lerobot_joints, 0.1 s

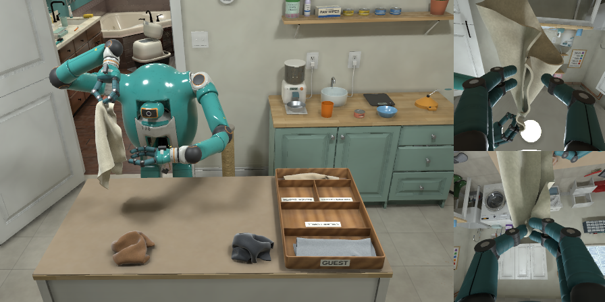R joints 119 50 -55 96 66 -104 -20, 560 -94 1301, 76 -8 -65, 10 100 0, 0, tips 0 -10 143, 12 7 145, -12 7 145. L joints 65 31 -25 67 -51 62 17, 594 -11 1075, 4 -100 0, 100 4 0, 37, tips 0 27 145, 12 -27 147, -12 -27 147. Torso joints 465. Base. Camera 2011 377 1878, -87 -1 -48, 0 100 -3
{"right_j1.pos": 119.3, "right_j2.pos": 50.2, "right_j3.pos": -55.1, "right_j4.pos": 96.2, "right_j5.pos": 65.8, "right_j6.pos": -103.7, "right_j7.pos": -19.9, "right_grip.pos": 0, "right_thumb_x.pos": 0.0, "right_thumb_y.pos": -10.3, "right_thumb_z.pos": 143.0, "right_index_x.pos": 11.5, "right_index_y.pos": 7.1, "right_index_z.pos": 144.6, "right_middle_x.pos": -11.5, "right_middle_y.pos": 6.6, "right_middle_z.pos": 144.7, "left_j1.pos": 65.0, "left_j2.pos": 31.4, "left_j3.pos": -25.3, "left_j4.pos": 66.7, "left_j5.pos": -51.4, "left_j6.pos": 62.0, "left_j7.pos": 17.1, "left_grip.pos": 29, "left_thumb_x.pos": 0.0, "left_thumb_y.pos": 27.1, "left_thumb_z.pos": 145.3, "left_index_x.pos": 11.5, "left_index_y.pos": -27.0, "left_index_z.pos": 146.6, "left_middle_x.pos": -11.5, "left_middle_y.pos": -27.0, "left_middle_z.pos": 146.6, "t1.pos": 464.9, "forward.pos": 0.0, "left.pos": 0.0, "turn_left.pos": 0.0}

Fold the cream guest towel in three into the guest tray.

{"right_j1.pos": 119.3, "right_j2.pos": 50.3, "right_j3.pos": -55.1, "right_j4.pos": 96.2, "right_j5.pos": 65.7, "right_j6.pos": -103.7, "right_j7.pos": -19.9, "right_grip.pos": 0, "right_thumb_x.pos": 0.0, "right_thumb_y.pos": 7.6, "right_thumb_z.pos": 133.7, "right_index_x.pos": 11.5, "right_index_y.pos": -6.6, "right_index_z.pos": 138.2, "right_middle_x.pos": -11.5, "right_middle_y.pos": -7.2, "right_middle_z.pos": 137.8, "left_j1.pos": 65.8, "left_j2.pos": 30.5, "left_j3.pos": -25.9, "left_j4.pos": 66.6, "left_j5.pos": -51.8, "left_j6.pos": 61.0, "left_j7.pos": 17.4, "left_grip.pos": 25, "left_thumb_x.pos": 0.0, "left_thumb_y.pos": 25.1, "left_thumb_z.pos": 145.3, "left_index_x.pos": 11.5, "left_index_y.pos": -24.0, "left_index_z.pos": 146.5, "left_middle_x.pos": -11.5, "left_middle_y.pos": -24.0, "left_middle_z.pos": 146.6, "t1.pos": 464.9, "forward.pos": 0.0, "left.pos": 0.1, "turn_left.pos": 0.0}
